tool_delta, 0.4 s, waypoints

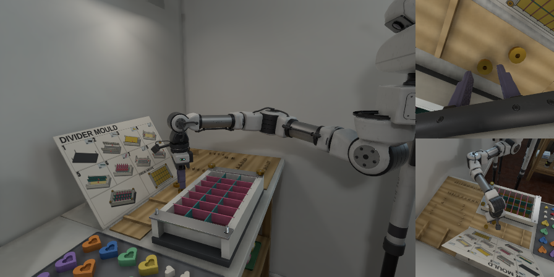R -106 352 769, 0 100 0, -28 0 96, 42. Base. Camera 397, -1 24 97, 100 3 0

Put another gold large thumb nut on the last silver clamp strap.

R500500506500500500500 B501500500
